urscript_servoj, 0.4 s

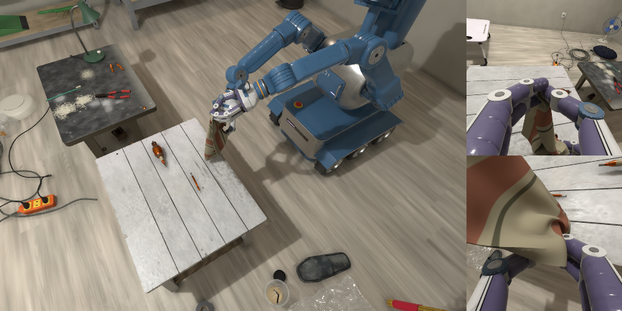R joints 135 -17 61 46 -38 67, 756 20 463, 53 43 -73, 28 -90 -32, 0, tips 0 -5 143, 12 8 145, -12 8 145. L joints 147 -12 63 42 -20 63, 803 63 654, 87 -27 -41, -24 -96 12, 0, tips 0 5 144, 12 -3 145, -12 -7 146. Torso joints 53. Camera 1062 589 1266, -30 -48 -83, -85 52 1
servoj([2.3528, -0.2918, 1.0640, 0.8045, -0.6611, 1.1750]) # right
rq_move(255) # right
set_thumb([0.000, -0.005, 0.143]) # right
set_index([0.012, 0.008, 0.145]) # right
set_middle([-0.012, 0.008, 0.145]) # right
servoj([2.5686, -0.2042, 1.0936, 0.7262, -0.3517, 1.0926]) # left
rq_move(255) # left
set_thumb([0.000, 0.005, 0.144]) # left
set_index([0.012, -0.003, 0.145]) # left
set_middle([-0.012, -0.007, 0.146]) # left
set_torso([0.053])

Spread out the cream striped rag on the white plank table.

servoj([2.5004, -0.2464, 1.2489, 0.8155, -0.5789, 0.6230]) # right
set_thumb([0.000, -0.001, 0.141]) # right
set_index([0.012, 0.003, 0.143]) # right
set_middle([-0.012, 0.003, 0.143]) # right
servoj([2.6055, -0.1793, 1.1617, 0.7081, -0.3608, 1.2348]) # left
set_thumb([0.000, -0.005, 0.139]) # left
set_index([0.012, 0.002, 0.142]) # left
set_middle([-0.012, 0.002, 0.142]) # left
